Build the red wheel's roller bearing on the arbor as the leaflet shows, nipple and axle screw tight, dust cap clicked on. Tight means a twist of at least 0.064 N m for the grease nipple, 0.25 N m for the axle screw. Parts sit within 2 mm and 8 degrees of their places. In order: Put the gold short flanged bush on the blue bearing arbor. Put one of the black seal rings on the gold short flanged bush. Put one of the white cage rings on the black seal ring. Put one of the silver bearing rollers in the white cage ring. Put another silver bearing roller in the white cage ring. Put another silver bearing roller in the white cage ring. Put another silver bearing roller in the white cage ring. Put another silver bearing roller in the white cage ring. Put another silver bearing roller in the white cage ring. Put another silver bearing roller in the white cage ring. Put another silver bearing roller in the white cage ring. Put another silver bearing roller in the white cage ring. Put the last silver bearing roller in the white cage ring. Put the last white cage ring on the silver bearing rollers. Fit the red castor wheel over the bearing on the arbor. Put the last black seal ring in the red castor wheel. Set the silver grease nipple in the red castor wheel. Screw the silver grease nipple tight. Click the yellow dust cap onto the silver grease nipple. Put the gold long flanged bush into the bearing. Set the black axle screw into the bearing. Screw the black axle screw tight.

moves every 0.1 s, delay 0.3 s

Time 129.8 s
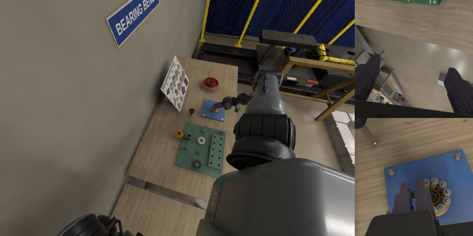C560 R581700390433571523533500594010e598590343 L475632189533576444552535578094e428532172 E434560

R502505501
R501505501
R500505501
R500505500
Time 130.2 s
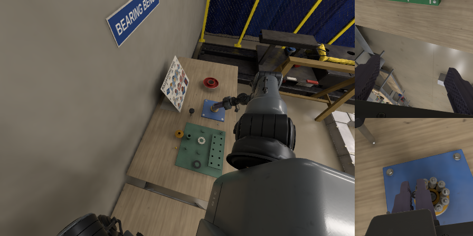C560 R581701390433570523532500595010e599592341 L475632189533576444552535578094e428532172 E434560

hold
R500501500
R500501500
hold
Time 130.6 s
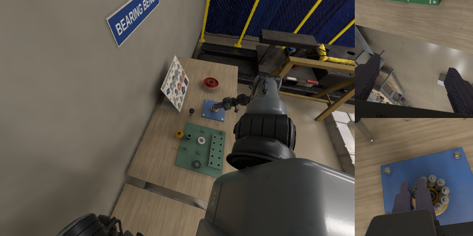C560 R581703390433570523532499595010e599595340 L475632189533576444552535578094e428532172 E434560

R500501500500500500515
R500501500500500500509
hold
hold
hold
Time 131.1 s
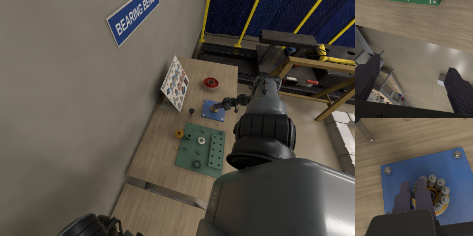C560 R581703390432570523532500595010e599595340 L475632189533576444552535578094e428532172 E434560

hold
hold
hold
R500498500
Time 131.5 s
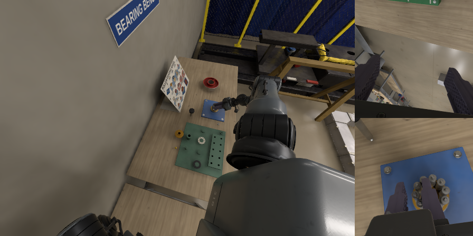C560 R581703390433570523532500595019e599595340 L475632189533576444552535578094e428532172 E434560

R500488499499501499500
R499479497498502498500
R493481488494505496500
R487490474489508493500
R483495464487511491500
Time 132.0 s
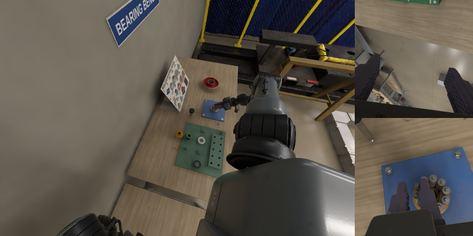C560 R577698396433571523533500595019e594586350 L472630194534576444551535579094e425531177 E434560

R480499457487512489500
R478503451487513489500
R476506449487513489500
R476508450488513489500
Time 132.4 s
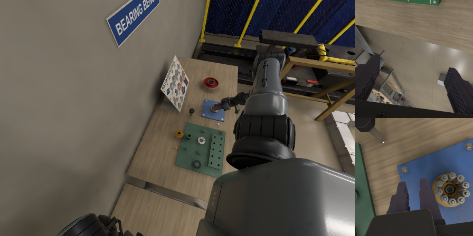C560 R574696375448583519549511587019e588568352 L475632189533576444552535578094e428532172 E434560

R477508451489513489500
R477510450489514489500
R477511451490515488500
R477513452491515488500
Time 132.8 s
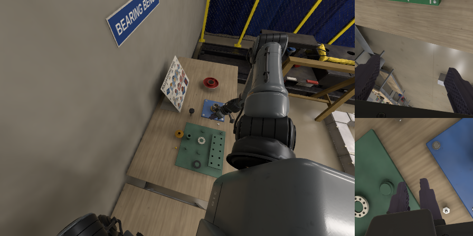C560 R561697362463592514565515574019e579558359 L472630194534576444551535579094e425531177 E434560

R478514452492515487500
R480515456493515487500
R484516466494514488500
R489514477495511490500
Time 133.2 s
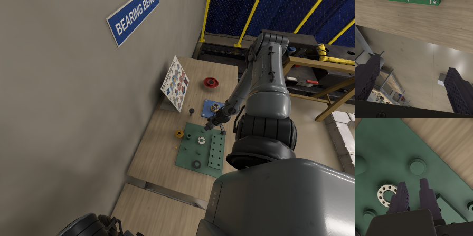C560 R554704332486599505585510553019e585566353 L475632189533576444552535578094e428532172 E434560

R495507489498506494500
hold
hold
hold
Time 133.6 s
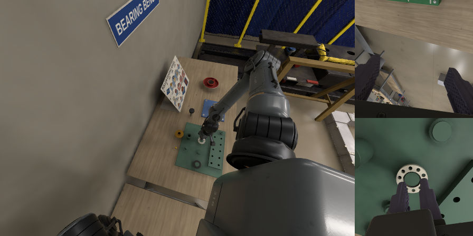C560 R545708327499600500592501539019e584579356 L472630194534576444551535578094e425531177 E434560

R500501500499500500540
R500500500500500500540
R500500500500500500540
R500500500500500500540
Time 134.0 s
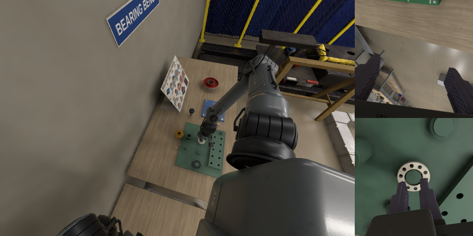C560 R549710321500600500593500538019e588580350 L475632189533576444552535578094e428532172 E434560

R500500501500500500540
R500500500500500500540
R500500500500500500527
hold
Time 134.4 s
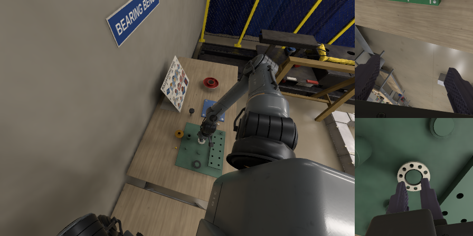C560 R545708327500600500592500538043e584579356 L472630194534576444551535579094e425531177 E434560

hold
hold
hold
hold
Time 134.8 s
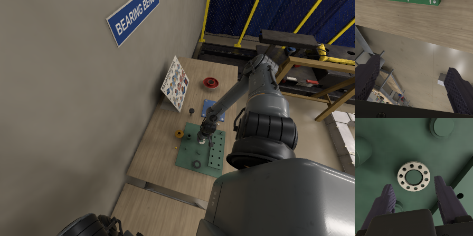C560 R549710321500600500593500538066e588580350 L475632189533576444552535578094e428532172 E434560

R500502500
R500507501
R500511501
R500514500
R500515500
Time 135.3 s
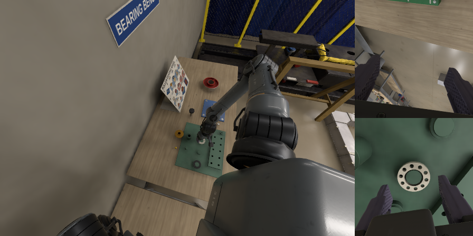C560 R549710321500600500593500538070e588582350 L475632189533576444552535578094e428532172 E434560

R500513500
R500509500
R500504500
hold
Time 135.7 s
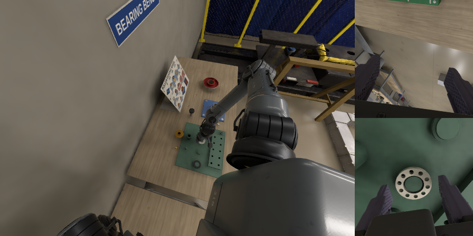C560 R549717321500600500593500538070e589587348 L475632189533576444552535578094e428532172 E434560

R500500500
hold
R500500500500500500460
R500500500500500500460
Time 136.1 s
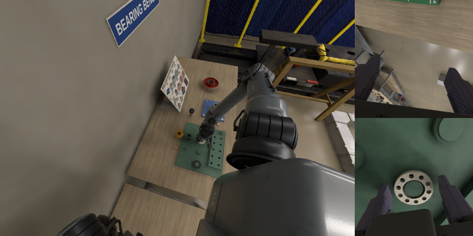C560 R545717327500600500592500538070e586587354 L472630194534576444551535579094e425531177 E434560

R500500500500500500460
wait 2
R500500500500500500460
R500500500500500500490
R500500500500500500490
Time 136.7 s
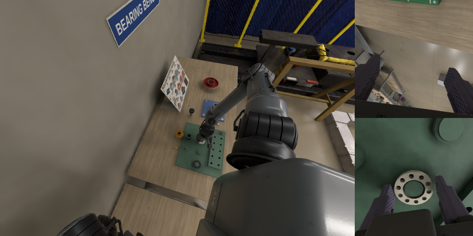C560 R549718321500600500593500538055e589588348 L475632189533576444552535578094e428532172 E434560

R500497500500500500490
R500489501
R503481508
R512476524
R520477539499501500500
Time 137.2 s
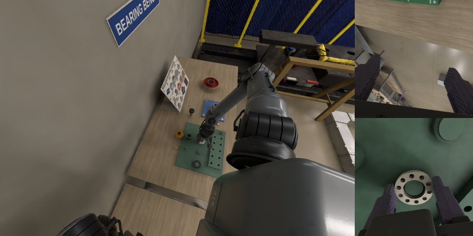C560 R545715327500600500592500538055e585585355 L472630194534576444551535579094e425531177 E434560

R523480548
R525483551500501500500
R526486552
R526487552500501500500
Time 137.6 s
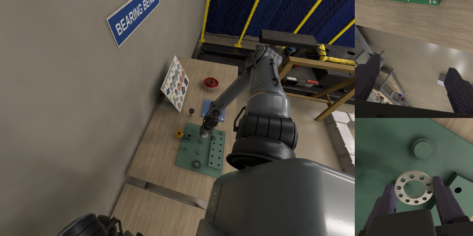C560 R556706336500600499593500537055e585568353 L475632189533576444552535578094e428532172 E434560

R526488553
R526490553501501500500
R526491553501501500500
R527492553500501500500
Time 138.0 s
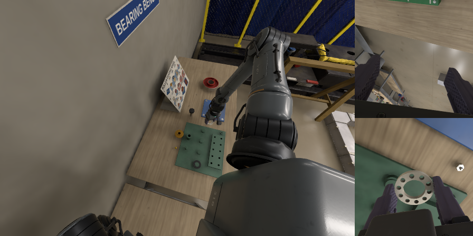C560 R569700363500600500593500536055e582556353 L475632189533576444552535578094e428532172 E434560

R527494553500501500500
R525499548501501500500
R519508537501501500500
R512512524
